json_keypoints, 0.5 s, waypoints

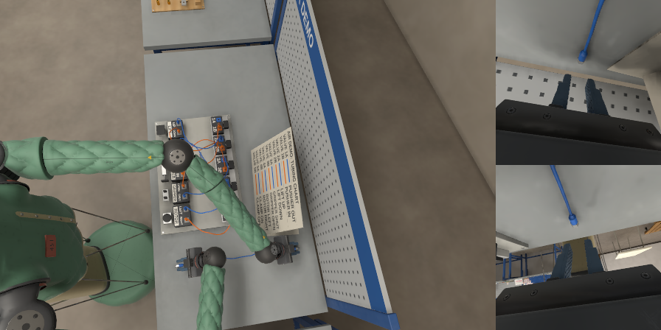R 443 -226 914, -69 18 -70, -26 -97 0, 22. L 922 -355 909, 69 -18 -70, 26 97 1, 26. Base. Camera 620 -321 2295, 18 27 -95, 92 -39 6
{"right": {"points": [526.1, -247.7, 997.6, 448.3, -205.2, 914.0, 437.4, -246.2, 914.1]}, "left": {"points": [839.2, -334.0, 992.6, 928.2, -333.3, 909.0, 916.3, -377.4, 908.4]}, "base": [0.0, 0.0, 0.000]}

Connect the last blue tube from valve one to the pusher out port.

{"right": {"points": [521.6, -246.1, 951.5, 444.8, -204.1, 866.9, 434.2, -243.9, 866.8]}, "left": {"points": [838.6, -333.0, 951.2, 926.5, -335.0, 866.9, 915.8, -374.8, 866.8]}, "base": [0.0, -0.1, 0.000]}
